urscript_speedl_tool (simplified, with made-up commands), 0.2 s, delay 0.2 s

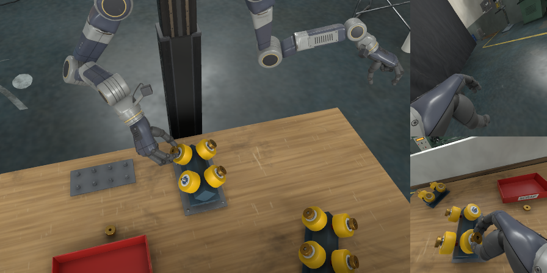R -95 741 580, 70 70 16, -3 25 -97, 21, tips 15 29 124, 24 63 125, 7 65 125, -11 43 56, -22 42 51. L 665 789 946, 20 97 -14, -94 23 26, 62, tips 15 -8 124, 24 -85 125, 6 -85 125, -10 -40 67, -21 -39 59. Base. Camera 870, 0 76 65, 100 0 0

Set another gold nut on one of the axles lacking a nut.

right: speedl(in_tool([0.003, 0.006, 0.000, -0.04, -0.05, 1.05]), a=5)
right: rq_move(240)
right: set_thumb([0.000, 0.000, 0.000])
right: set_index([0.000, 0.000, 0.000])
right: set_middle([0.000, 0.000, 0.000])
right: set_ring([0.000, 0.000, 0.000])
right: set_little([0.000, 0.000, 0.000])
left: speedl(in_tool([-0.001, -0.001, 0.002, 0.00, 0.00, 0.00]), a=5)
left: rq_move(90)
left: set_thumb([0.000, 0.000, 0.000])
left: set_index([0.000, 0.000, 0.000])
left: set_middle([0.000, 0.000, 0.000])
left: set_ring([0.000, 0.000, 0.000])
left: set_little([0.000, 0.000, 0.000])
set_base([0.000, 0.000, 0.00])
